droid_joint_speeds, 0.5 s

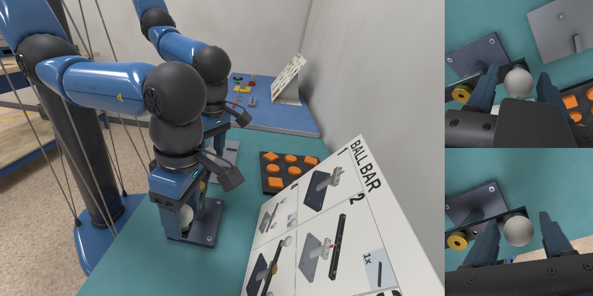R joints 12 26 72 0 -98 167, 581 -325 131, 0 0 -100, 1 -100 0, 56. L joints -36 41 47 0 -88 -167, 547 -129 131, 0 0 -100, 40 92 0, 56. Torso joints 831. Base. Camera 717 -539 435, -27 81 -53, 93 35 6

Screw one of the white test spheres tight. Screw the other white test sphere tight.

[0.00, -0.01, 0.16, 0.01, -0.14, 0.00, 0.41, 0.00, -0.06, 0.27, 0.00, -0.19, 0.01, 0.00, 0.000, 0.000, 0.000, 0.000]
